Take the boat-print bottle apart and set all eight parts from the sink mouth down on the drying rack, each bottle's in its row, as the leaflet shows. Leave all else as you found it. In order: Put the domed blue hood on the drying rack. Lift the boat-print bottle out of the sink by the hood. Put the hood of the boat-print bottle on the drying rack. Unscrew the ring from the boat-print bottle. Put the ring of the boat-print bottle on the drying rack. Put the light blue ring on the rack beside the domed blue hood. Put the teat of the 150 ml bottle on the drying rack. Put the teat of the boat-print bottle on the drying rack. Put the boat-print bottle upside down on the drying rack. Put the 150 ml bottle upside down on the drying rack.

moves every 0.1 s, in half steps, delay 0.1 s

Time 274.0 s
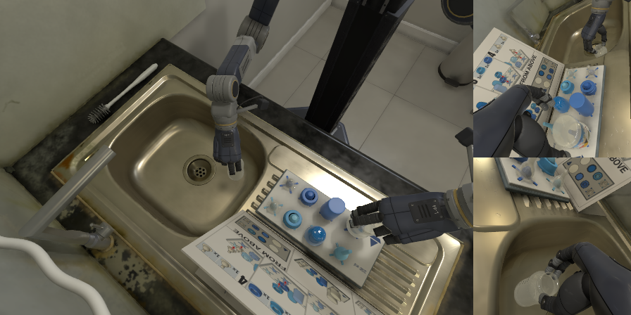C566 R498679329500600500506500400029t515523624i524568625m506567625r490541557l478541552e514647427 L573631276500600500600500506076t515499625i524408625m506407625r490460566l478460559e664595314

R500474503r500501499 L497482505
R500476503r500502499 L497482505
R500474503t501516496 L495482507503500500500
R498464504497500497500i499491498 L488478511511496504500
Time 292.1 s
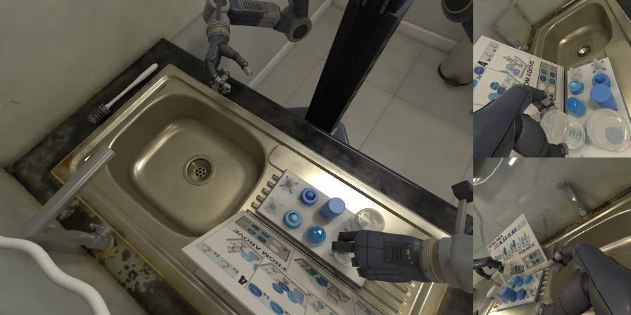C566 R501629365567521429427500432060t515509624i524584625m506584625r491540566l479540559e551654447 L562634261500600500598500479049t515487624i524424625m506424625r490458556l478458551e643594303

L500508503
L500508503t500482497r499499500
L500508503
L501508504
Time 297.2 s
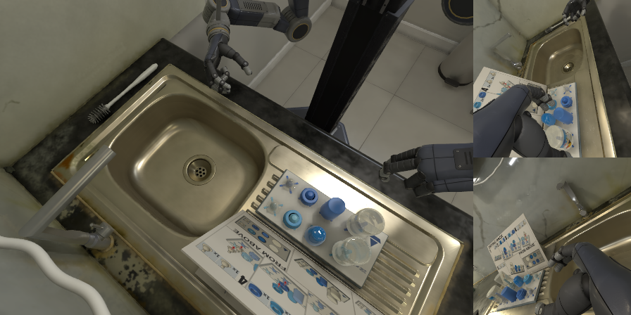C566 R501628365567521429427500432060t515509624i524584625m506584625r491540566l479540559e551654447 L584613292500600499598500480077t515499624i523408626m506408626r490460566l478461559e670592319

L500500503
hold
L500498503
hold
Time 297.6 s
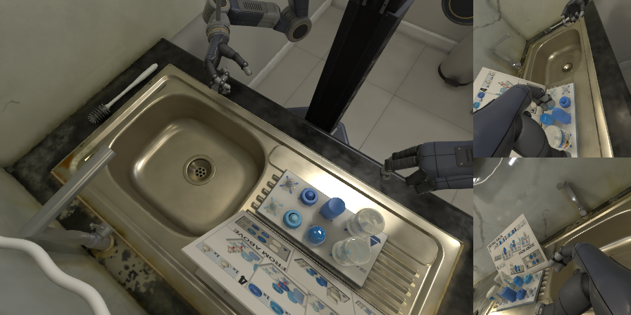C566 R501629365567521429427500432060t515509624i524584625m506584625r491540566l479540559e551654447 L585614293500600500598500479077t515499624i523408626m506408626r490460566l478461559e671592319

hold
hold
hold
hold
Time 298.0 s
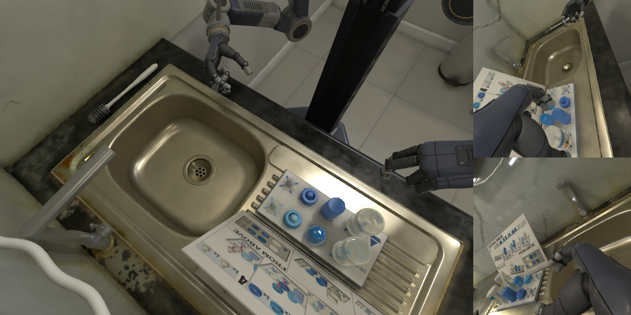C566 R501629365567521429427500432060t515509624i524584625m506584625r491540566l479540559e551654447 L585613293500600500598500479077t515499624i523408626m506408626r490460566l478461559e671592319

hold
hold
hold
hold
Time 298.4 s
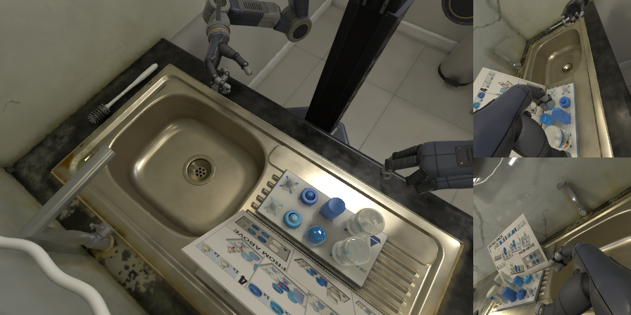C566 R501629365567521429427500432060t515509624i524584625m506584625r491540566l479540559e551654447 L585613293500600500598500479077t515499624i523408626m506408626r490460566l478461559e671592319

done
